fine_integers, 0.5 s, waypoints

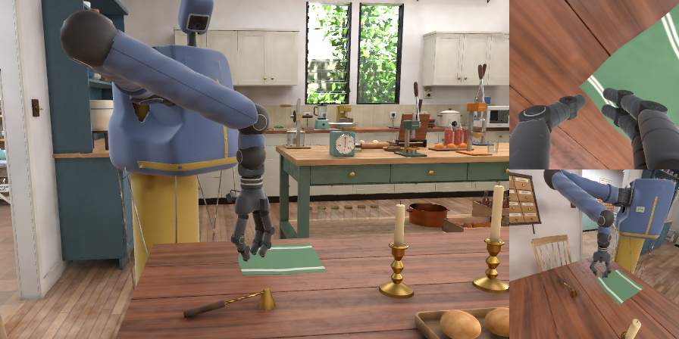R 598 -305 63, 1 0 -100, 0 100 0, 26, tips 0 -25 176, 15 24 178, -15 24 178. Camera 1307 -1169 464, -62 77 -16, 78 63 0
59835,-30498,6255,69,31352,36,2638,0,-2507,17643,1517,2381,17811,-1517,2381,17811

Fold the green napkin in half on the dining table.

59057,-30537,3975,72,31337,67,2651,0,-2534,17652,1517,2412,17820,-1517,2412,17820
